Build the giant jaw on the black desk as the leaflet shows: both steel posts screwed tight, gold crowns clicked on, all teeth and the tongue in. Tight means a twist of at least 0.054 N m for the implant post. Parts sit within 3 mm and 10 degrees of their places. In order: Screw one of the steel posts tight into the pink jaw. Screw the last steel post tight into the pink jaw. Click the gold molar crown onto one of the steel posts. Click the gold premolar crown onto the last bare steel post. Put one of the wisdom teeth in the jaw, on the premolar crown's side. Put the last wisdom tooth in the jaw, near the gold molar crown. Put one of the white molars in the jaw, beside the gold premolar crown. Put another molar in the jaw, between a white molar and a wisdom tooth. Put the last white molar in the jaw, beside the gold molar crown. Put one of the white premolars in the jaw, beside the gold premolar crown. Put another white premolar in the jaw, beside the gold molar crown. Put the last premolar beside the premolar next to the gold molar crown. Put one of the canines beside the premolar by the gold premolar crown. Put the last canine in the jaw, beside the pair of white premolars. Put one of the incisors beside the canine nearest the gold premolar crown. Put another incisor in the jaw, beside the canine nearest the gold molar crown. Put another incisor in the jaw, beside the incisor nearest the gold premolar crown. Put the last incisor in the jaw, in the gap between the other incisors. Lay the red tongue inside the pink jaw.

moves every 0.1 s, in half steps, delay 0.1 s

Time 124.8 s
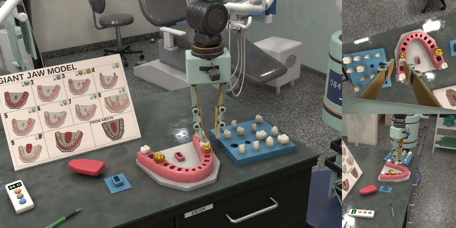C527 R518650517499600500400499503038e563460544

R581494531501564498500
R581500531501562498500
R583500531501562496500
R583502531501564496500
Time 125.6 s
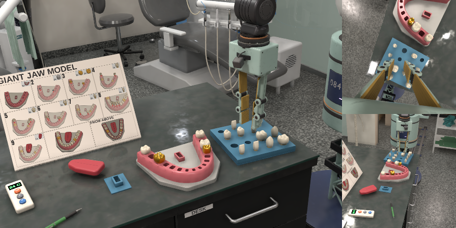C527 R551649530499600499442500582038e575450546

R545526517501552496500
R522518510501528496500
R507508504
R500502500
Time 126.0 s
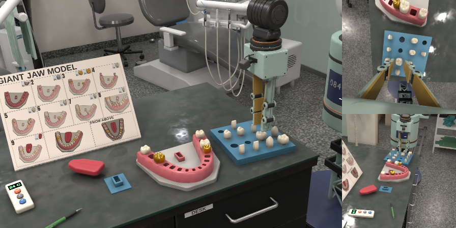C527 R559654534500600500469500595038e574452543

hold
hold
hold
R500530500
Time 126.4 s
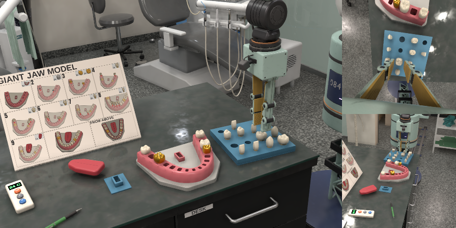C527 R559654533500600500468500595038e573452543

R500554500
R501552498
R502522501
R500504500
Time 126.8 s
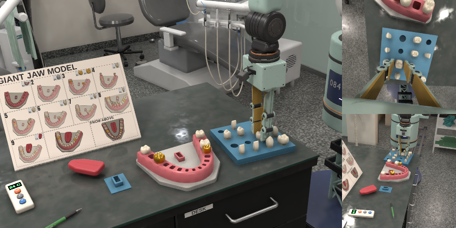C527 R559662533501600500468500595038e568460539

hold
hold
hold
R500500500500500500462
hold
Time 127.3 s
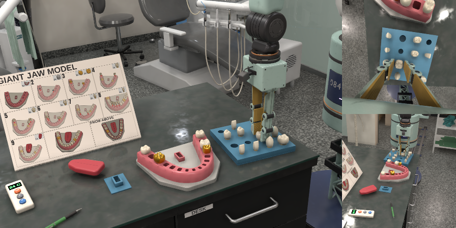C527 R559662533500600500468500595038e567460539

hold
hold
hold
hold
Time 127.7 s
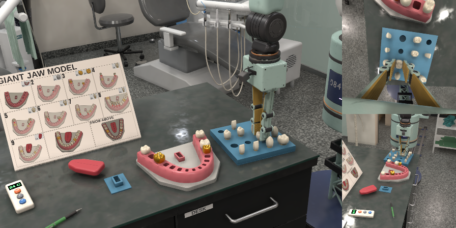C527 R559662533500600500468500595029e567460539

R500494500
R500460500
R498424501500494500500
R484414498500474500500
R464432494500450500500
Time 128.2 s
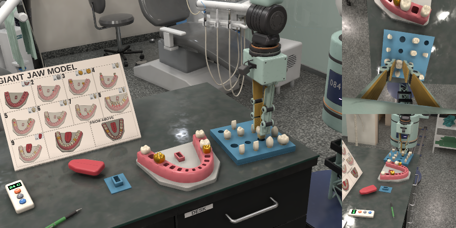C527 R559655533500600500467500594029e573453543

R441456488502438499500
R421470484501434498500
R409486483500434500500
R407494482499434502500
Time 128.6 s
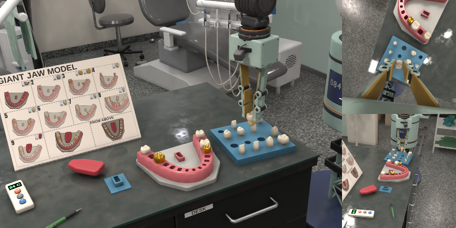C527 R548643531501600500433500574029e577446550

R411498483499436504500
R409500483499436504500
R409504483499436504500
R411508483499436504500
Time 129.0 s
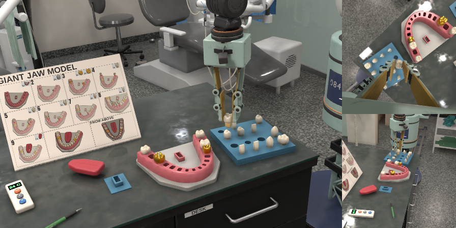C527 R530642528502600500406502535029e571450551

R421516486499436504500
R433522487499440504500
R459534491498462506500
R484538498499486504500
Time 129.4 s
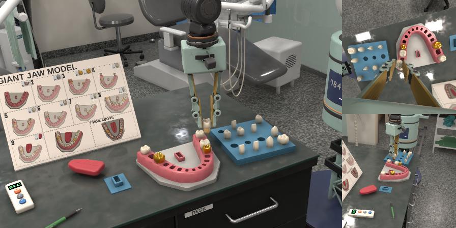C527 R513645525502600500401502490029e563458551

R500528500
R502514501
hold
hold
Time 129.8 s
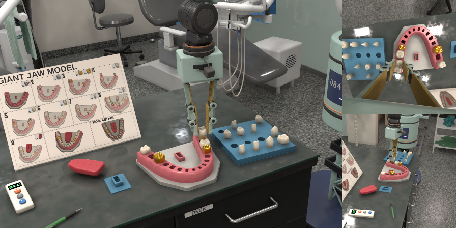C527 R511651524500600500401500483029e559462549

R500502500500500500500
hold
hold
R502502499
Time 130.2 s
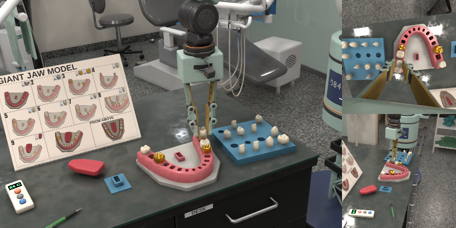C527 R511651524500600500401500483029e559462549

R502506499
R501510498
R500512500
R500512500
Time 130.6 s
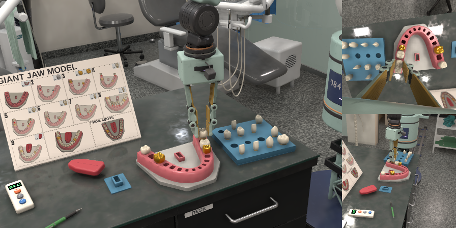C527 R511652524500600500401500483029e559463549

R500512500
R500512500
R500512500
R500512500
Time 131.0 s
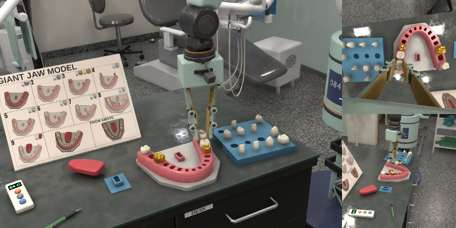C527 R511655524500600500401500483029e557464548

R500512500
R500510500
hold
hold
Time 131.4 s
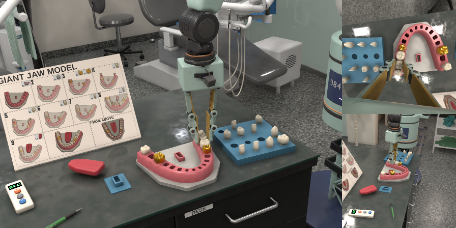C527 R511657524500600500401500483029e556466547

R500502500500500500515
R500502500500500500509
hold
hold
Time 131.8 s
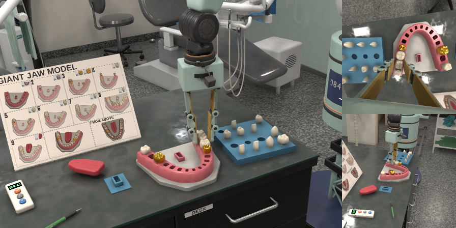C527 R511657524500600500401500483044e556466547

R500490500
R500468500
R515452500500510500500
R550458499500534500500
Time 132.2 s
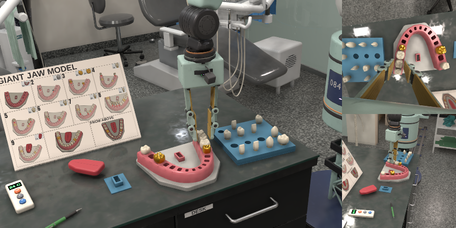C527 R511653524500600500401500484038e557464548

R585476501500554500500
R605490502500564500500
R609494504501566498500
R610498502501566496500
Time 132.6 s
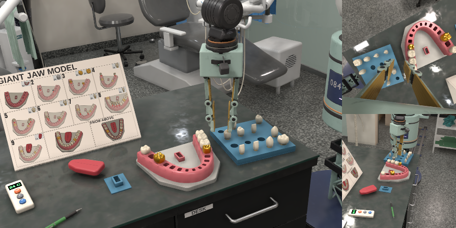C527 R529649525499600499403499522038e567456548

R609500504501566496500
R609502504501564496500
R607502503501564496500
R608506501501564496500
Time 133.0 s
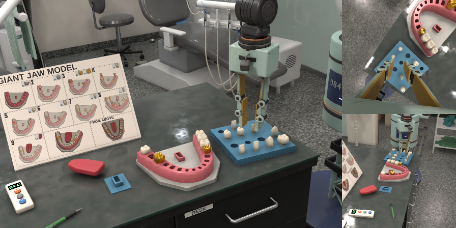C527 R551649525498600500423499564038e576450543

R603512502499566496500
R593522503499566496500
R567528504501556496500
R535520501503530497500
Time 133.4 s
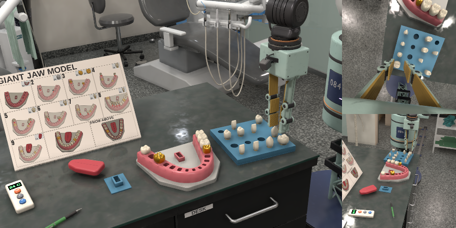C527 R572652525499600499461500592038e583449536

R508508500
hold
hold
hold
